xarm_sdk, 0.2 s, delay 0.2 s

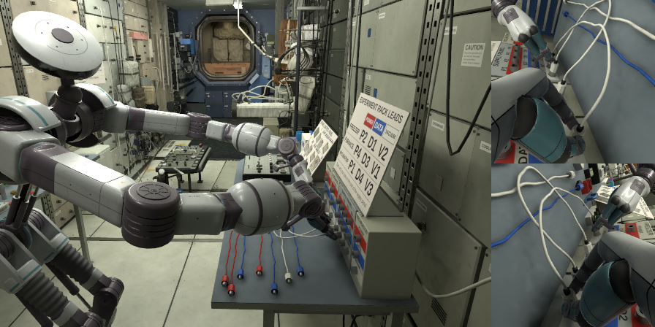R 983 -22 62, 65 5 -75, -9 100 0, 3, tips 23 42 153, 24 75 155, 9 55 78. L 981 246 63, 64 -1 -77, 1 100 0, 3, tips 24 -42 153, 25 -75 155, 9 -56 79. Base. Camera 745 -1047 653, -5 95 -32, 100 5 -1
right.set_servo_cartesian([983.5, -21.6, 62.0, -179.8, 41.0, -175.0])
right.set_gripper_position(19)
right.move_thumb(23.2, 42.1, 152.6)
right.move_index(23.6, 75.0, 155.2)
right.move_middle(8.8, 55.4, 78.3)
left.set_servo_cartesian([981.4, 245.6, 62.5, 179.8, 40.0, 179.1])
left.set_gripper_position(21)
left.move_thumb(23.7, -42.2, 153.0)
left.move_index(25.0, -74.9, 155.5)
left.move_middle(8.6, -56.0, 78.7)
base.move(0.0, 0.0, 0.0)

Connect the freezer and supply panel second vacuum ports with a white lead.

right.set_servo_cartesian([983.7, -20.5, 63.1, -179.8, 41.1, -174.9])
right.set_gripper_position(16)
right.move_thumb(23.1, 41.7, 151.8)
right.move_index(23.6, 76.0, 155.4)
right.move_middle(8.7, 55.5, 78.2)
left.set_servo_cartesian([981.7, 244.2, 62.1, 179.8, 39.9, 178.9])
left.set_gripper_position(23)
left.move_thumb(23.2, -40.9, 153.1)
left.move_index(24.6, -76.0, 155.3)
left.move_middle(8.6, -56.0, 78.8)
base.move(-0.2, 0.0, 0.0)
